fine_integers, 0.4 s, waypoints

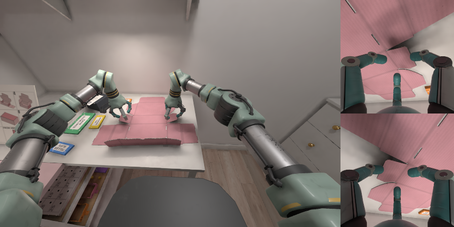R 623 24 43, 0 13 -99, -6 99 13, 55, tips 0 -41 140, 29 16 133, -29 16 133. L 605 302 43, 2 -13 -99, -8 99 -13, 53, tips 0 39 139, 28 -16 133, -28 -16 133. Base. Camera 108 5 518, 75 3 -67, 5 -100 0
62339,2391,4266,966,-31331,-2074,5511,0,-4072,13977,2864,1617,13323,-2868,1644,13348,60483,30164,4279,-1208,31211,-2093,5293,0,3884,13863,2804,-1628,13297,-2763,-1643,13286,0,0,0

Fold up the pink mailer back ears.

61726,4865,5266,1095,-31211,-2481,4003,0,-2168,13380,2857,1603,13328,-2807,1618,13292,60596,27666,5279,-1041,31246,-2464,3932,0,2092,13215,2829,-1643,13308,-2784,-1666,13297,45,-5,-10
